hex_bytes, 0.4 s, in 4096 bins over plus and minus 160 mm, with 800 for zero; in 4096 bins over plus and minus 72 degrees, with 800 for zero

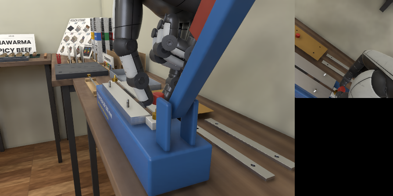R 14 91 310, 0 100 0, 93 0 37, 3, tips 22 50 176, 23 84 178, 10 64 89, -14 61 79, -31 59 72. Base. Camera 205, 0 31 95, 100 0 0

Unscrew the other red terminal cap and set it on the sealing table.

80A8097D1800800800FFF800800800800800800800800800800800800800800800800800800
